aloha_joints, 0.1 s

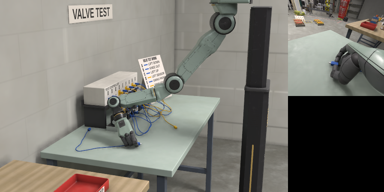R joints -21 33 44 38 -100 -83, 468 282 -4, -39 -15 -91, -36 93 0, 0, tips 24 41 128, 27 69 130, 8 52 78, -14 49 71. Torso joints 733. Base. Camera -183 2071 748, 31 -92 -24, -95 -32 -1
[-0.370, 0.578, 0.772, 0.655, -1.741, -1.443, 0.00, 0.024, 0.041, 0.128, 0.027, 0.069, 0.130, 0.008, 0.052, 0.078, -0.014, 0.049, 0.071, 0.733, 0.000, 0.000, 0.000]

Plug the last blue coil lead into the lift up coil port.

[-0.369, 0.579, 0.770, 0.655, -1.743, -1.441, 0.00, 0.025, 0.058, 0.120, 0.028, 0.053, 0.121, 0.008, 0.053, 0.077, -0.014, 0.050, 0.068, 0.733, 0.000, 0.000, 0.000]
